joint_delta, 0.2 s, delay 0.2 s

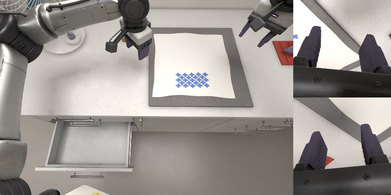R joints 103 27 -97 68 -78 93 -118, 646 -194 1122, -1 0 -100, 38 93 0, 53. L joints 86 37 -79 101 89 -100 31, 527 159 1060, -1 0 -100, 54 84 0, 59. Torso joints 339. Base. Camera 213 18 1462, 34 12 -93, 32 -95 0

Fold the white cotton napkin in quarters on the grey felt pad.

R465480485452486463630498 L494408476381471530262492 B500500500
